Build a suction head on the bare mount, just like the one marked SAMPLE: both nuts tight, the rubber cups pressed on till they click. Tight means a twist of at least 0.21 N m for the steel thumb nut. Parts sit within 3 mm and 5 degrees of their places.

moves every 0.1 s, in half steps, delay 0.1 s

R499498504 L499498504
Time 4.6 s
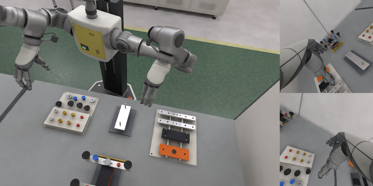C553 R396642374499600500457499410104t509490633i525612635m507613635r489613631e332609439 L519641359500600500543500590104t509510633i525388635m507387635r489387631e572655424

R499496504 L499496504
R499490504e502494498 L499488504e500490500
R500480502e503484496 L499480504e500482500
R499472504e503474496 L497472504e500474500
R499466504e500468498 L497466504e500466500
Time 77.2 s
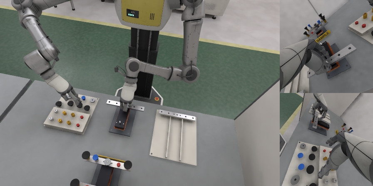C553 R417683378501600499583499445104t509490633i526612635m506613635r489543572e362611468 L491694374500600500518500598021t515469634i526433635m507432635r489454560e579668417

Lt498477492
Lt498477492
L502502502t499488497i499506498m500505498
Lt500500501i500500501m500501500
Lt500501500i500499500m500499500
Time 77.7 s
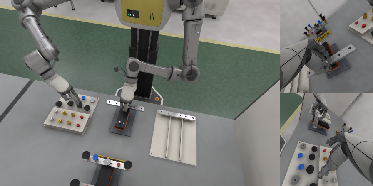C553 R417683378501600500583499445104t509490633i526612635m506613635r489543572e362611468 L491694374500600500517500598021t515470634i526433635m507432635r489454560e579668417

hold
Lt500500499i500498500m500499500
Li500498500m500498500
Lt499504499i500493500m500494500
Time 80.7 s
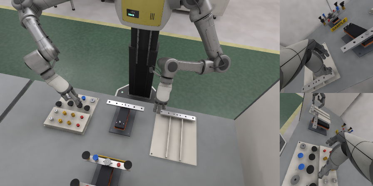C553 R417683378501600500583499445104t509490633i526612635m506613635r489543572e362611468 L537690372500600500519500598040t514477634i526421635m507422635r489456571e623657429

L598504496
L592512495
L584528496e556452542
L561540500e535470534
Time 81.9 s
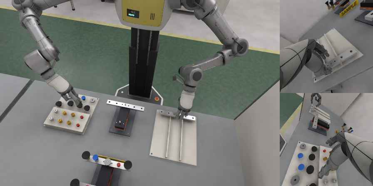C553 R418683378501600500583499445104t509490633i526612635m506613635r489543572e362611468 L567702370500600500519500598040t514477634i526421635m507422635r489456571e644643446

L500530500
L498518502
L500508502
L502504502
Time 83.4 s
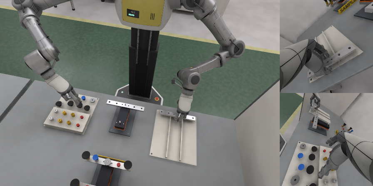C553 R418683378501600500583499445104t509490633i526612635m506613635r489543572e362611468 L566708370500600500519500598040t514477634i526421635m507422635r489456571e642646448

Lt501496500i500505500m500505500
Li500505500m500505500
Lt501496500i500505500m500505500
Lt500497500i500505500m500505500
Lt500497500i500505500m500505500
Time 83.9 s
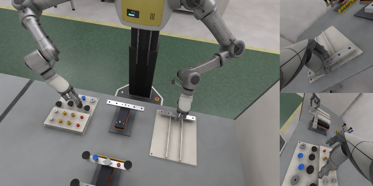C553 R418683378501600500583499445104t509490633i526612635m506613635r489543572e362611468 L566708370500600500519500598029t515473634i526427635m507428635r489456571e642646448

Lt500497501i500505500m500505500
Lt500497501i500505500m500500499
Lt500499500i500501500m500501500
Lt501491497i499504498m500505498r500500499
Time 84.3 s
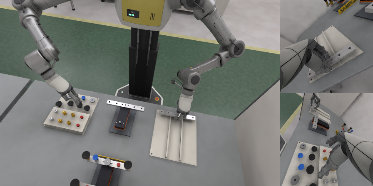C553 R418683378501600500583499445104t509490633i526612635m506613635r489543572e362611468 L566708370500600500519500598024t515471635i526432636m507431635r489456571e642646448

Lt502482494i499508497m500509497r500500497
L502498502t502477492i498511496m499511495
L500490502t502479493r500500497
L498462502t502479493i498512496m499512495r500500497
L492432499t502479494r500500497
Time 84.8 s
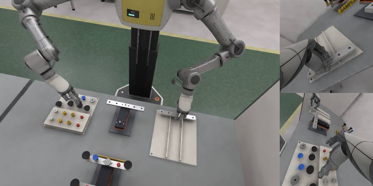C553 R418683378501600500583499445104t509490633i526612635m506613635r489543572e362611468 L566708370500600500519500598021t515469634i525432635m506432635r489456568e642646448

L467422492t502479494r500499497e496486451
L438428485t502478494m500511496r500499497
L413450477t502478493i499511497r500499497
L397470475t502478493r500499497
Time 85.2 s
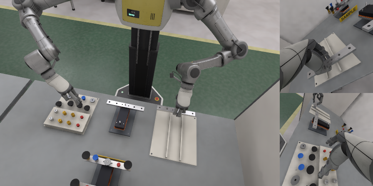C553 R418683378500600500583499445104t509490633i526612635m506613635r489543572e362611468 L559693368500600500519500598021t515470634i525433635m507433635r489455564e641644439

L394478476t501478493
L396480477t501478493r500499498e407534426
L397480475t501478493r500499499e405524427
L397480471t501478493e400520433
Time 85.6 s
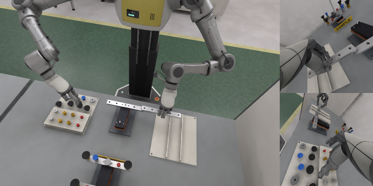C553 R418683378501600500583499445104t509490633i526612635m506613635r489543572e362611468 L537688362501600500519499598021t515469634i526433635m507433635r489454561e622654423

L399480471t501478493e401514439
L399480475t501478493e402508443
L399478475t501478493e399502447
L397478475t502478493e397496450
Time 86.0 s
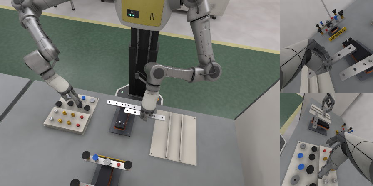C553 R418683378501600500583499445104t509490633i526612635m506613635r489543572e362611468 L514684355501600501519499598021t515469634i526433635m507433635r489454560e600657409

L399480475t502478493e402488457
L408484479t502478493
L434500485t502478493
L461516491t502478492
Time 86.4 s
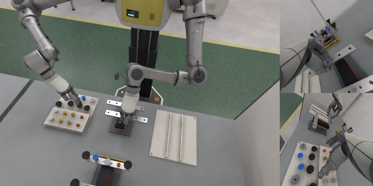C553 R417683378501600500583499445104t509490633i526612635m506613635r489543572e362611468 L491681350501600501519499598021t515469634i526433635m507433635r489454560e578655400

L484522497t502478492
L500518500t502478493
L504510503t501478493
L504506503t501478493
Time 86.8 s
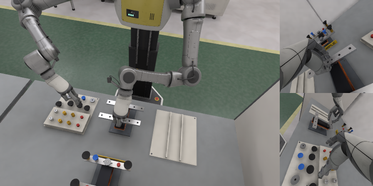C553 R418683378501600500583499445104t509490633i526612635m506613635r489543572e362611468 L485685348501600501519499598020t515469634i526433635m507432635r489454560e573656400

L502502502t501478493
Lt502478493
Lt502478493
Lt502478493
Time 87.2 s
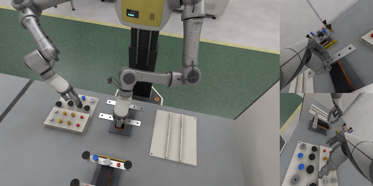C553 R417683378501600500583499445104t509490633i526612635m506613635r489543572e362611468 L485686348500600500519500598020t515469634i526433635m507432635r489454560e573656400

Lt502478493
Lt502478493
L504496501t502478493
Lt502478493
L504496503t502478493
Lt502478493m499512495
L504498503t502478493
Lt502478493
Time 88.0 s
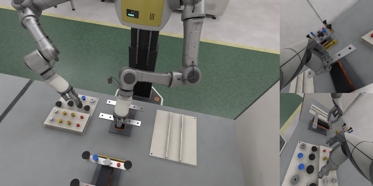C553 R417683378501600500583499445104t509490633i526612635m506613635r489543572e362611468 L486686348500600500519500598020t515469634i526433635m507433635r489454560e573656400

L502500500t502478493
L502504498500498500500t502478493
L503504496t502478493
L500502498500498502500t502478493
L502500500t502478493
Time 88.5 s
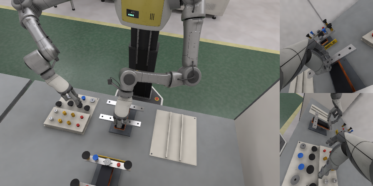C553 R417683378501600500583499445104t509490633i526612635m506613635r489543572e362611468 L486687348501600501519499598020t515469634i526433635m507433635r489454560e573657400

L504498501t502478493
Lt502478493
Lt502478493
L502498502t502478493
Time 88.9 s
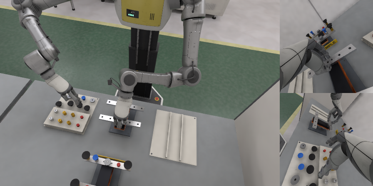C553 R417683378501600500583499445104t509490633i526612635m506613635r489543572e362611468 L486687347500600500518500598020t515469634i526433635m507433635r489454560e573657401

Lt502478493
L501500504t502478493
L501498504t502478493
L500498502t502478493
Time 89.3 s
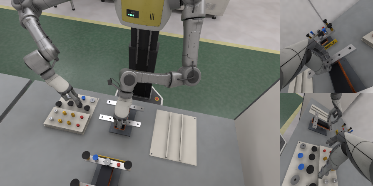C553 R417683378501600500583499445104t509490633i526612635m506613635r489543572e362611468 L486688347500600500518500598020t515469634i526433635m507433635r489454560e573657401

L500498500t502478493
L502500500t502478493
L504502501t502478493
L504504501t502478493
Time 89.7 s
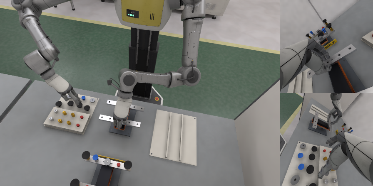C553 R417683378501600500583499445104t509490633i526612635m506613635r489543572e362611468 L485688347500600500518500598020t515469634i526433635m507433635r489454560e573657401

Lt502478493
Lt502478493
Lt502478493
Lt502478493
L504500503t502478493
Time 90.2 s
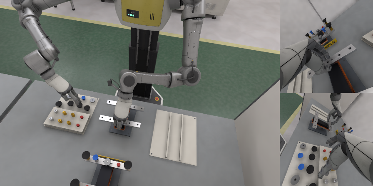C553 R417683378501600500583499445104t509490633i526612635m506613635r489543572e362611468 L485689347500600500518500598020t515469634i526433635m507433635r489454560e573657401

L504506503t502478493
L504510501t502478493
L502506500t502478493
L502500500t502478493
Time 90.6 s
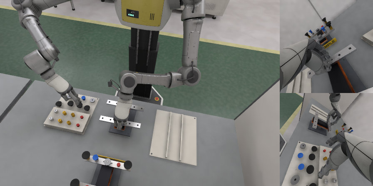C553 R417683378501600500583499445104t509490633i526612635m506613635r489543572e362611468 L486691347500600500518500598020t515469634i526433635m507433635r489454560e573658402

L504498501t502478493
Lt502478493
L504500503t502478493
Lt502478493
L503500505t502478493
